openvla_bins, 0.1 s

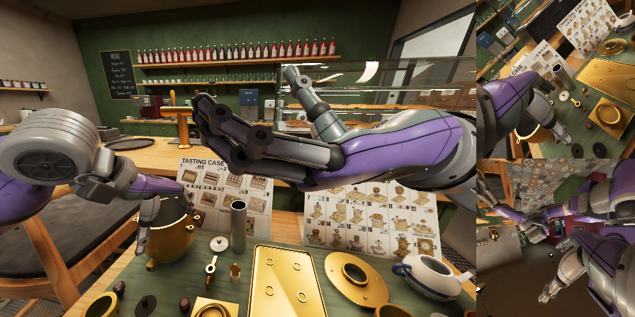R 18 -57 151, -69 -69 22, -71 59 -39, 96, tips 15 -12 123, 21 106 124, 4 106 125, -13 107 122. L -141 141 327, 0 94 34, -53 29 -80, 96, tips 15 12 123, 21 -106 124, 4 -106 125, -13 -107 122. Base. Head 6 20. Camera 506, 0 -94 -34

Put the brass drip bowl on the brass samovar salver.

154 130 156 79 143 156 255 128 128 128 128 128 128 128 128 128 128 128 128 128 128 128 128 128 128 255 128 128 128 128 128 128 128 128 128 128 128 128 128 128 128 128 128
